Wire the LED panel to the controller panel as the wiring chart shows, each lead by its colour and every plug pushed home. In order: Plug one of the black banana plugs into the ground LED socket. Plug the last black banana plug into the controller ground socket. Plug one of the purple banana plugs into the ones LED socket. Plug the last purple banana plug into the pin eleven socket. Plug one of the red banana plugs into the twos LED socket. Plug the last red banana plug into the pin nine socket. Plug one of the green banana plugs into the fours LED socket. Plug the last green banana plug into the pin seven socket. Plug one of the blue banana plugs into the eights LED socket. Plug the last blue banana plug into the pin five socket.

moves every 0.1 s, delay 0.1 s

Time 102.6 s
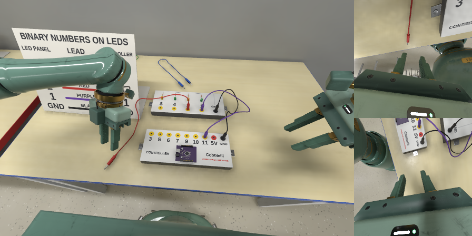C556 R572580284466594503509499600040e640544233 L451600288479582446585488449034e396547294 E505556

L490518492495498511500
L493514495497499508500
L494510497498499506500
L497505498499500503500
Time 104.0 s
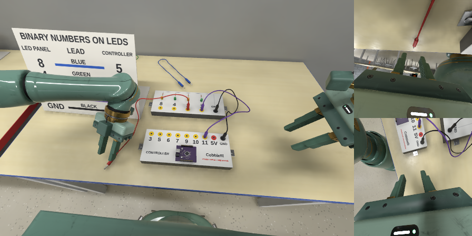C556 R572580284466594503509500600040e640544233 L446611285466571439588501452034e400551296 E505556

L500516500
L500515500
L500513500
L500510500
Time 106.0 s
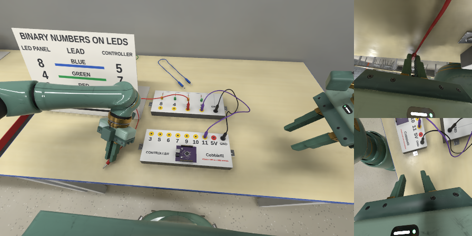C556 R572580284466594503509500600040e640544233 L446617285469573439588498453009e399556294 E505556

L504467501504504487500
L507466502505505485500
L511466503506505484500
L515467504506505484500
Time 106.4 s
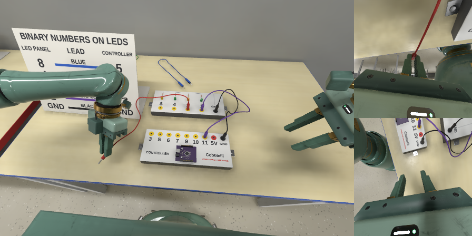C556 R572580284466594503509500600040e640544233 L447605286479581445584486448009e393549291 E505556

L519467505506505484500e495493496
L522468505506505484500
L525471506506505484500
L527472507506505484500
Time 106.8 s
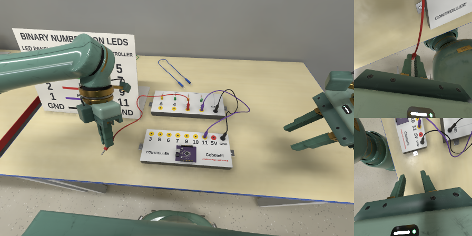C556 R572580285466594503509500600040e640544234 L455591288495589454575473440009e390545289 E505556

L527472508507505483500
L528472508507505483500
L530473508508505485500
L532474509509505486500
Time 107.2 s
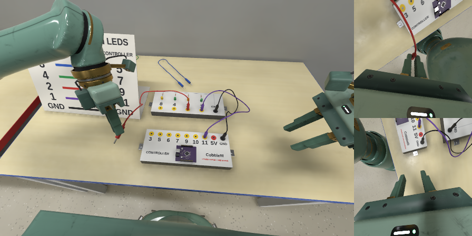C556 R572580285466594503509500600040e640544234 L466580291514592463562463431009e392543291 E505556

L534474510510505487500
L536473511510505488500e522500516
L540472512511505488500
L543473513511505488500
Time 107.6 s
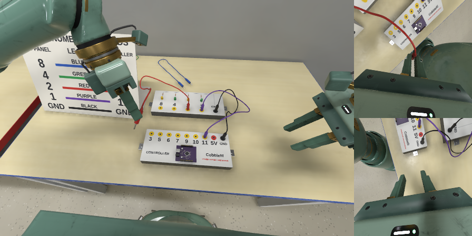C556 R572580284466594503509499600040e640544234 L481568296528592474550463422009e399542297 E505556

L545475514511505487500
L546477514511505487500
L546482515512505487500e535509513
L545487516512504488500
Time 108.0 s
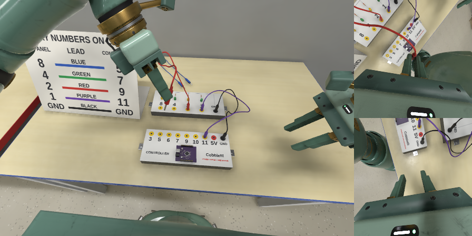C556 R572580284466594504509499600040e640544234 L499558302542589485537468413009e413541304 E505556

L544492516510503489500
L542496517509503491500
L541499517508503493500e536514505
L541500517508502494500
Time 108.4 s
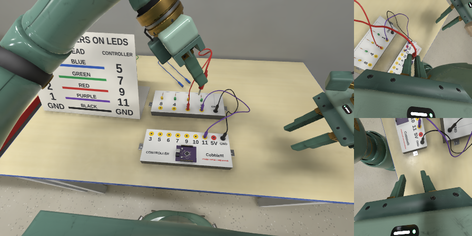C556 R572580284466594503509500600040e640544234 L518554309555584495527476407009e427546308 E505556

L542500517507501495500
L543500517507501495500
L544502518507501495500
L544503518507501495500e539511495
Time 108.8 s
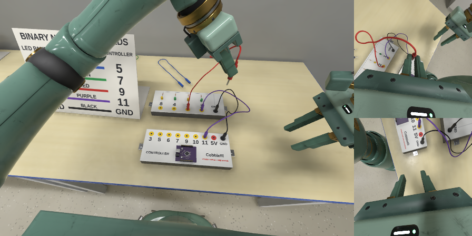C556 R572580284466594503509499600040e640544234 L536553316560580501523484404009e443549309 E505556

L540504517507501496500
L534504515506501496500
L525504512505500497500
L517503508504500498500
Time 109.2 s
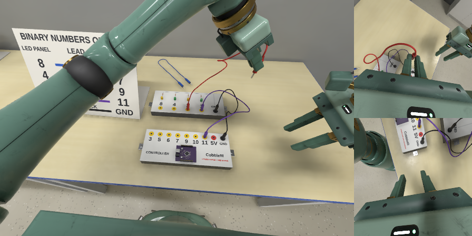C556 R572580284466594503509499600040e640544234 L552555323565576506520491402009e458552307 E505556

L509502504
hold
hold
hold
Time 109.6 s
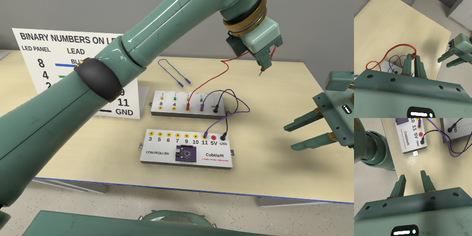C556 R572580284466594503509500600040e640544233 L557556326566574509520494402009e462552306 E505556

hold
L498504498500500499500
L495508497501500499500
L490514495502500499500
L487517493502501499500
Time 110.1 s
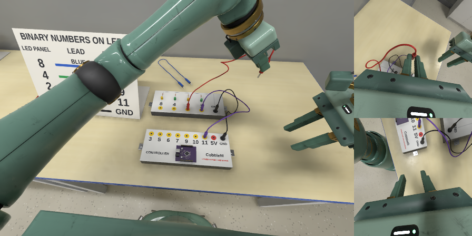C556 R572580284466594503509500600040e640544233 L556557325567574509520494402009e460554306 E505556

L485521491502501498500
L483523490503501498500
L481523490504501499500
L480521490503501499500e479526492
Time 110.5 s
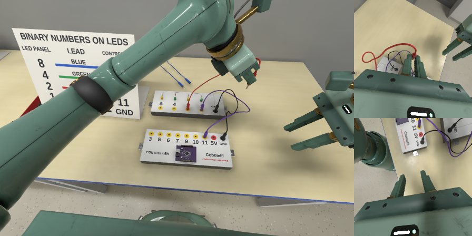C556 R572580284466594503509500600040e640544233 L550566322569571511519497402009e452564304 E505556

L479519489
L477517489
L474514488500500500500
L471512487
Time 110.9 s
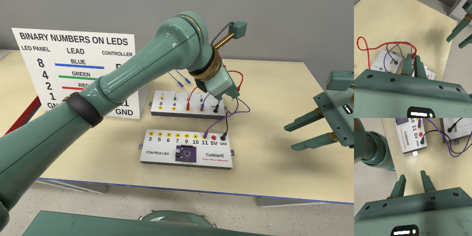C556 R572580284466594503509500600040e640544233 L541574317570570513518500402009e443573301 E505556

L470511487
L470510488
L471511488
L472512488
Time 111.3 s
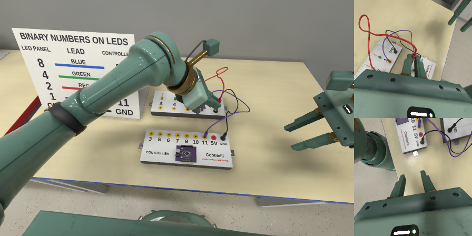C556 R572580284466594503509499600040e640544233 L529579312570570513518500402009e430578297 E505556

L475513490
L478515492e478513483
L480519493
L481522494
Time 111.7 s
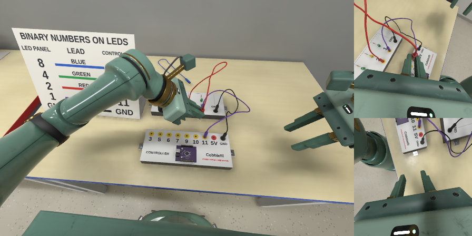C556 R572580284466594503509499600040e640544233 L518585308570570513518500402009e419582291 E505556

L484526495
L487529496
L491528497
L495524498
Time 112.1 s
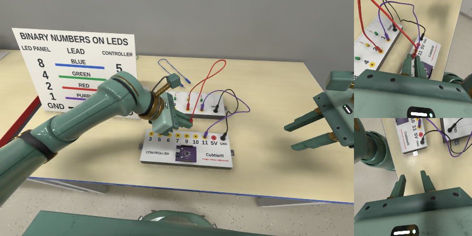C556 R572580284466594503509500600040e640544233 L512596306570570513518500402009e411588282 E505556

L498519499
L499514499
hold
L500502499501500500500
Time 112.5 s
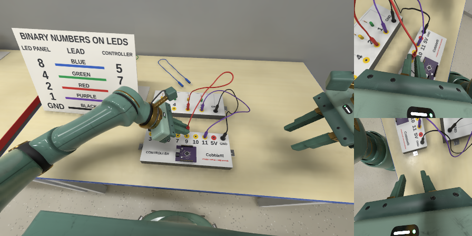C556 R572580284466594503509500600040e640544233 L510604305570570513518500402009e409592276 E505556

hold
hold
hold
hold
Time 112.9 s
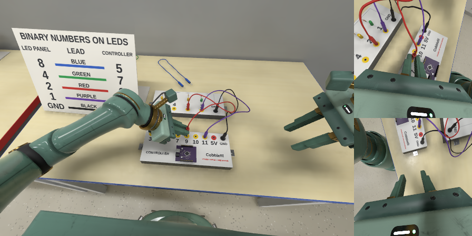C556 R572580284466594503509499600040e640544233 L510605305570570513518501402009e409592276 E505556

hold
hold
hold
hold
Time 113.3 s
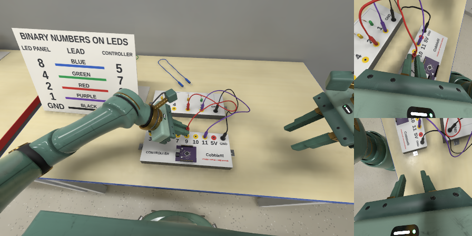C556 R572580284466594503509499600040e640544233 L510605305570570513518501402009e409592276 E505556

hold
hold
hold
hold
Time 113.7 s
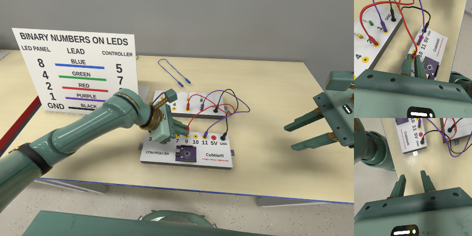C556 R572580284466594503509499600040e640544233 L510605305570570513518501402009e409592276 E505556

L500500500
L500502500
L500503500
L500503500
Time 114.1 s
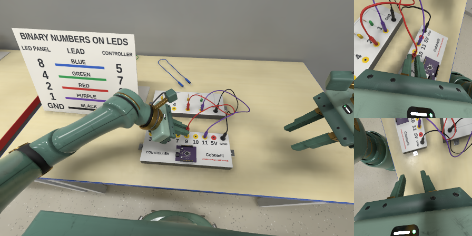C556 R572580284466594503509499600040e640544233 L510605305570570513518501402009e409592276 E505556

L500502500
L500502499
L500502499
L500502500
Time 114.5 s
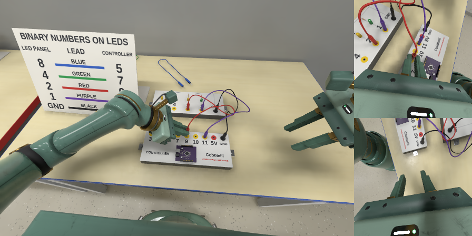C556 R572580284466594503509500600040e640544233 L510606305570570513518501402009e409593275 E505556

hold
hold
hold
L499501500
L499502500
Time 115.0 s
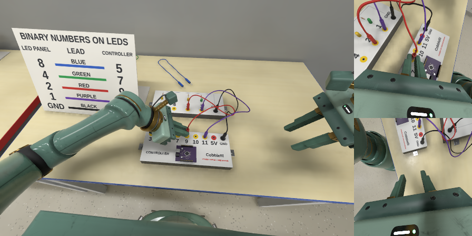C556 R572580284466594503509499600040e640544233 L510607305570570513518501402009e409593275 E505556

L500504500
L500505501
L500506501
L500506500e502505495
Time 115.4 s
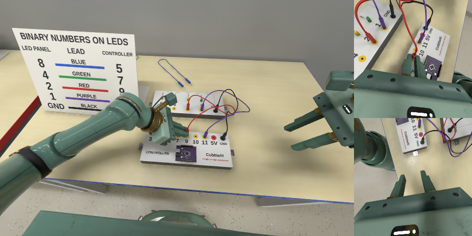C556 R572580284466594504509499600040e640544234 L510609306570570513518500402009e409593274 E505556

L500505500
L500506500
L500506500
L500507500
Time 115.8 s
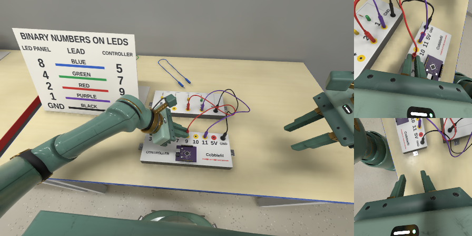C556 R572580284466594504509499600040e640544234 L510610306571570513518501402009e409595273 E505556

hold
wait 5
L500502500
L500501500
L500499500
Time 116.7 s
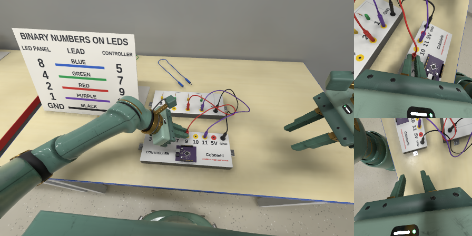C556 R572580284466594503509499600040e640544234 L510611306571570513518501402009e409595272 E505556

L500498500
hold
hold
L500498500500500500519
